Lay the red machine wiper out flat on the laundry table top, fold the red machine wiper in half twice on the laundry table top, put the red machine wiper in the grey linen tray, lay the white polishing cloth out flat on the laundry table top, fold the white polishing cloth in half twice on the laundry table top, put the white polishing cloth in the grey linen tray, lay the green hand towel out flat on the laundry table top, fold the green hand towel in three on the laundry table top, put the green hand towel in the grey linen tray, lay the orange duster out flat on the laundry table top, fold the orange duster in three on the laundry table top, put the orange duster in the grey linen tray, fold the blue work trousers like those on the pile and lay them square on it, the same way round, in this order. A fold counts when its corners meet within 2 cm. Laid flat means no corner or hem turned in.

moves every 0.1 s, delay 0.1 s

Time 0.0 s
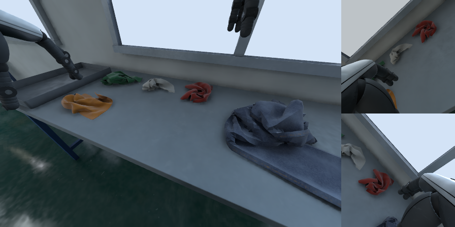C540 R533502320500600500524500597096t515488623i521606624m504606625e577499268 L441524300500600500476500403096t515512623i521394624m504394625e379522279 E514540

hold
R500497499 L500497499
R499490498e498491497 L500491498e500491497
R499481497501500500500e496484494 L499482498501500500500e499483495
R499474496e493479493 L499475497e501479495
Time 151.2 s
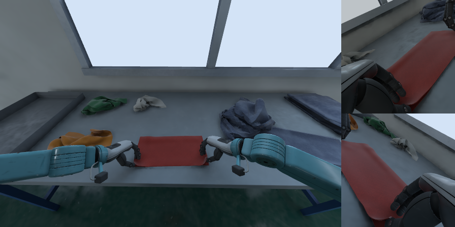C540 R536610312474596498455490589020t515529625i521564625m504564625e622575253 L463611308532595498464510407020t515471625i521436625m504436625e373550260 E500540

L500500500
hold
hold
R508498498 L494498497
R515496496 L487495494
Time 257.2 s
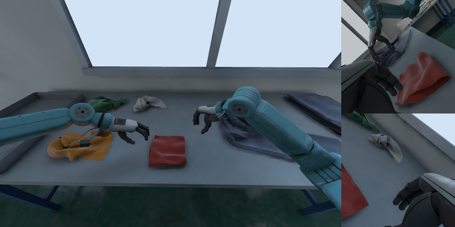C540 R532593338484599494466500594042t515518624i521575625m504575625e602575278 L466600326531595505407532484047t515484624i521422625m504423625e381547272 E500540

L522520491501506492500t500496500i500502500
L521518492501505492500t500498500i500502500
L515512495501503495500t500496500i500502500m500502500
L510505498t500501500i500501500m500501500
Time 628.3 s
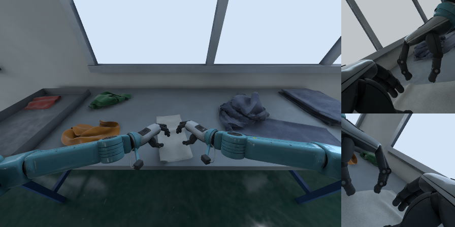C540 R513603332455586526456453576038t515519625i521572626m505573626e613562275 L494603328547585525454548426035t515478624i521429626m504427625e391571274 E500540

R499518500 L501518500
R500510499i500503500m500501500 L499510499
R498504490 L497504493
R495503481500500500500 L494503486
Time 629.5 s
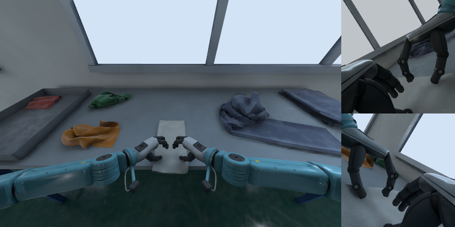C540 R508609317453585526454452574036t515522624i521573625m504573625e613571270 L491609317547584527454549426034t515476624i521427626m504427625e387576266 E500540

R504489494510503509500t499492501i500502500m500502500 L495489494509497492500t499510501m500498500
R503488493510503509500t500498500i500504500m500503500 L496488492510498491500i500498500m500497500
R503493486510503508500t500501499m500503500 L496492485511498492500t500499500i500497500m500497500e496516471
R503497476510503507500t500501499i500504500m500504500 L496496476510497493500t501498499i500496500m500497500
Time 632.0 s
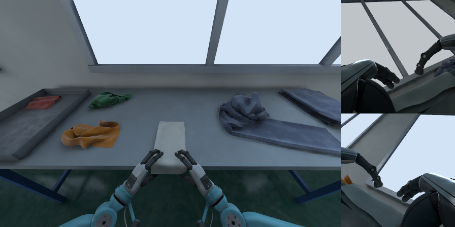C540 R510617308440548565482413547088t515495624i521598625m504598625e609596242 L486617308560547565481587454088t515505624i521401626m504402625e392599232 E500540

R500496503t500501500i500499500m500499500 L500496504t500498500i500502500m500501500
R500495498t501506501i500496501m500498500 L500494498t500496501
R501495496t501502500i500497500 L500494496t500498500m500502500
R501494495t500503500i500498500 L500494495t500499500m500501500
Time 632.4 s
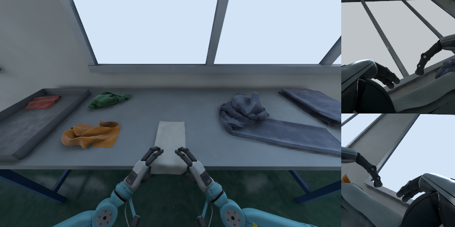C540 R510616309440548565482414547084t515498625i521596626m504597625e609596242 L486615309560547565481587454085t515503625i521403626m504402625e392599232 E500540

R501493495t500510501i500494501m500496500 L500494495t500491501i500504501m500503500
R501492496t500504500i500497500m500495500 L499493495t501481501i499511501m500506500
R502491497t500498499i500494499m500493500 L498492496
R502490497t500495499i500492499m500489500e505495502 L498490497t500486500i500509500m500505500
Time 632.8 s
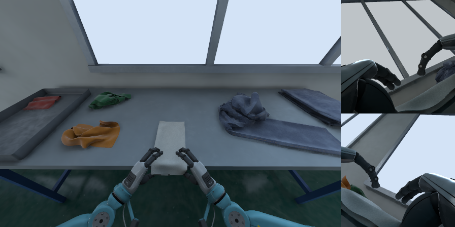C540 R511613307441548565481414547073t515503625i521591626m504593625e610595241 L486612306559547565481587454068t516492626i521411627m504407625e391598230 E500540

R501489496i500489500m500488500 L499489498t499489499i500507500m500506500
R501490497i500494500m500489500 L499489498t499487498i500508499m500508500
R501491498i500495500m500495500 L499490499i500507499m500508500
R501494499i500495500m500495500 L499493500t500481495i500514497m500513498
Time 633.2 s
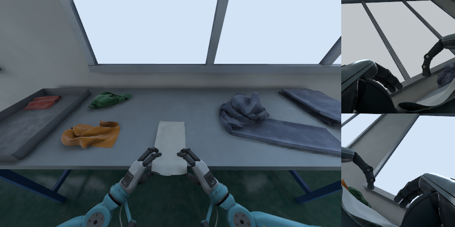C540 R511608305441548565481414547066t515499624i521580625m504579625e613592241 L485607305559548565481587454045t517479624i521422626m504417625e389596229 E500540

R500496500i500495500 L500495501t500481495i500514497m500513498
R500498500t500507501i500498500m500499500 Lt501485496i500513497m500512498
Rt500517501i500493499m500496499 Lt498515503i500493501m500499501
Rt500505500i500499500m500499500 Lm500496502
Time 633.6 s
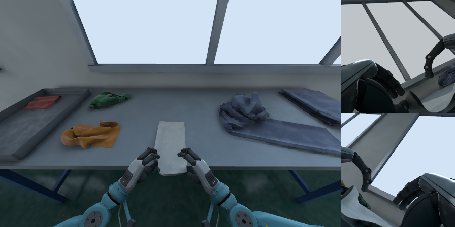C540 R512607305441548565481414547054t515506625i521575625m504575625e613592241 L485606305559547565481587454018t517464621i521435623m504429623e389596229 E500540

Rt500505499
Rt500506499 Li500497501
Rt500505500i500496500m500498500
Rt500515499i500487498m500493499
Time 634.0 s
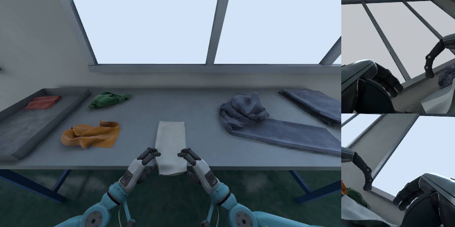C540 R512607305441548565481414547046t516513624i521574625m504574625e613592241 L485606305559547565481587454041t515481624i521425625m504425625e389596229 E500540

Rt500504500i500501500m500501500
Rt500502500
hold
hold
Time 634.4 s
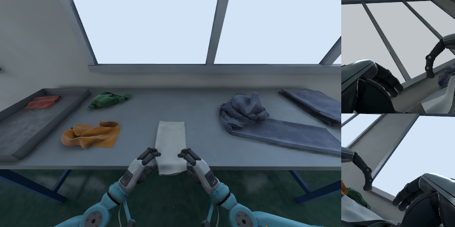C540 R512607305441548565481414547040t515519624i521574625m504574625e613592241 L485606305559547565481587454041t515481624i521425625m504425625e389596229 E500540

hold
R500501500t500501500 L500502500t501503500i500497500m500497500
R500503499t500506500i500497500m500499500 L501505500i500498500
R500504498t500503500i500498500m500498500 L501506500t500505500i500495500m500495500
R501503498t500505500i500495500m500495500 L500506500t500503500i500498500m500498500
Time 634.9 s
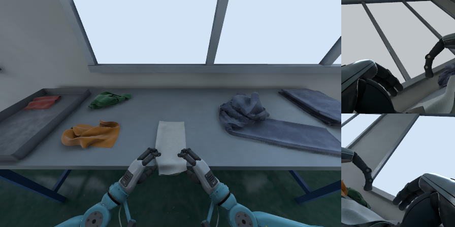C540 R512607305441548565481414547037t515522624i521573625m504575625e613592241 L485607305559547565481587454044t515482624i521423625m504422625e389597229 E500540

R501503499t500504500i500495500 L501506501t500508501i500496500m500497500
R501504499i500493500m500494500 L503507501i500499500m500499500
R501504498t500504500 L504507501t499514501i500497500m500497500
R501504498t499506500i500495500m500494500 L505508502t499517501
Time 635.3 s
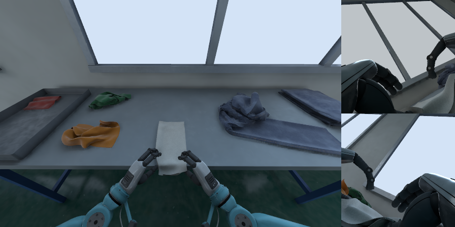C540 R512609304441548565481414547027t516526624i521567625m504568625e613593240 L486608305559547565482587454044t516478624i521420625m504420625e390597229 E500540

R501504499t499509500i500495500 L506508502t499520501
R501504499t500504500i500495500m500495500 L508507502t499522500
R501504499t500504500i500495500m500495500 L509507502t500525500
R501504499t500504500i500495500m500495500 L508507502t500523500i500503500m500503500
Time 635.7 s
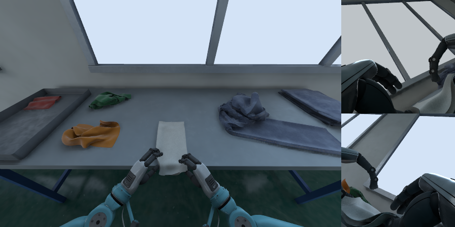C540 R512610303441548565481413547015t515533624i521561625m504563625e613593240 L487608305559547565481587455045t515478623i521418625m504418625e391598229 E500540

Rt500504500i500495500m500495500 L505507502t501524500
Rt500505500i500495500m500495500 L503505501t501514501
Rt500505500i500494500m500495500 L502504500t501510501m501500500
Rt500505500i500494500m500495500 L501503500t501501501i500504500m500502500
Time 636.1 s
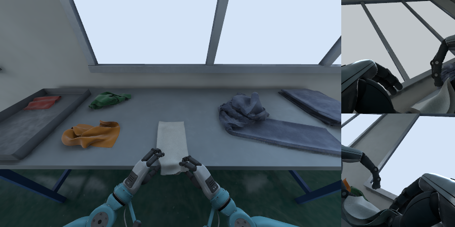C540 R512611303441548565481414547004t515537625i521556626m504557625e613593240 L489608305559547565481587454044t514479623i521420625m504420625e392599229 E500540

Rt500505500i500494499m500495500 L500501500t502491499i500511499m500506499
Rt500508499i500493498m500494500 L499500500t502488498i500513498m500508499e498498503
Rt500504499m500494499 L499498500t502480495i500516497m500511498
Rt501510497i499493498m500496498 L499498499t502483495i500513497m500510498
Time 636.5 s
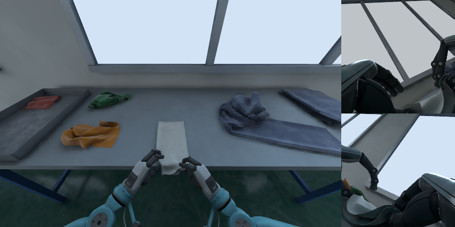C540 R512611303441548565481414547000t515538626i522553626m504553627e613593239 L488608305559547565481587454029t516472623i521430625m504426625e391599229 E500540

Rt502522492i498485494m501493495 Lt499511503i500494502m500500501
Rt503532486i497479491m501490494
Rt504535484i497478490m501488494
Ri496479490 L500500500
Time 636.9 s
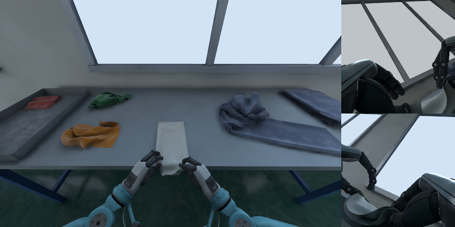C540 R512611303441548565481414547000t515538626i522550626m505552626e613593239 L488608304559547565481587454028t515473624i521431625m504430625e391598229 E500540

hold
hold
Lt500501500
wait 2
L493499499t500505500i500495500m500495500
L487498499t500503500i500497500m500497500
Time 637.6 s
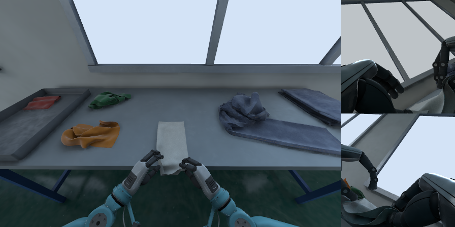C540 R512611303441548565481414547000t515538626i522550626m506552627e613593239 L488608304559547565481587454033t515477624i521429626m504429625e390598229 E500540

L484496499t500508500i500493500m500493500
L484497499t500503500i500498500m500498500
L488503495t500507500i500494500m500494500
L494509491t500510500i500490500m500490500
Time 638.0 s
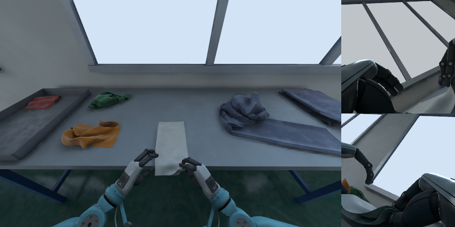C540 R512611303441548565481414547000t515538626i522550626m506552627e613593239 L482607304559547565481587454045t515483624i521423626m504423625e386594228 E500540

L499509493t500513500i500487500m500487500
hold
L500501500
hold
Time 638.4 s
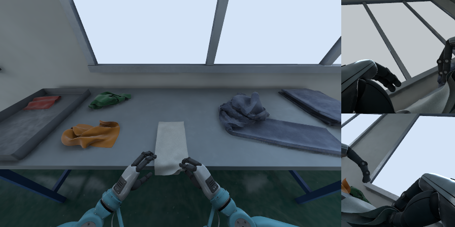C540 R512611303441548565481414547000t515538626i522550626m506552627e613593239 L481609301559547565481587454070t515495624i521411626m504411625e385592227 E500540

hold
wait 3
L503503498501493501500t500503500i500497500m500497500
L507507496502487502500m500498500
L509509495502484503500t500505500i500495500m500495500
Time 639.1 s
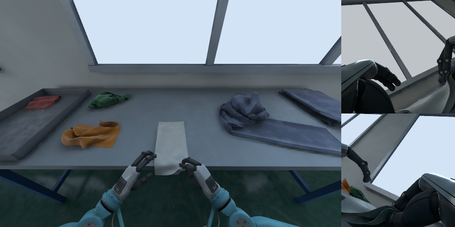C540 R512611303441548565481414547000t515538626i522550626m506552627e613593239 L481610301557547567482587454074t515498624i521409626m504409625e386594226 E500540

L509509495502483504500t500502500i500498500m500498500
L509509495502483504500t500505500i500495500m500495500
L510509496502485503500i500497500
L510507500501490502500
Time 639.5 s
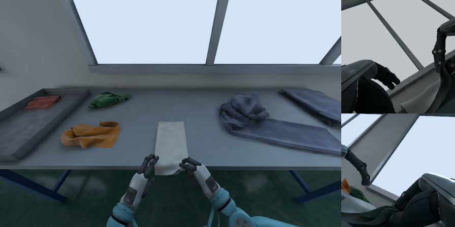C540 R512611303441548565481414547000t515538626i522550626m506552627e613593239 L484614300534547581490588453086t515504624i521402626m504403625e402606216 E500540

L509504505
L509503507
L509504508
L506503511
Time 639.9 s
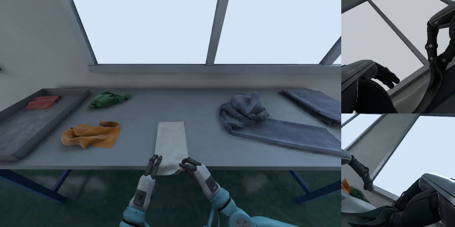C540 R512611303441548565481414547000t515538626i522550626m506552627e613593239 L488616302529547584492588453089t515505624i521402626m504402625e408609216 E500540

L502501513
L500499514
L500499513
L500498508
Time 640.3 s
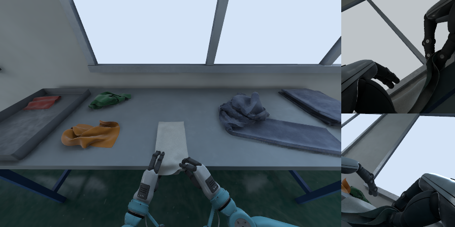C540 R512611303441548565481414547000t515538626i522550626m506552627e613593239 L489616307529547584492588453089t515505624i521402626m504402625e410610220 E500540

L500496503t501497500i500502500m500502500
L500495498t501496501i500501500m500501500
L501496496t501490501i500505501m500503500
L500496495t500496500i500503500m500505500
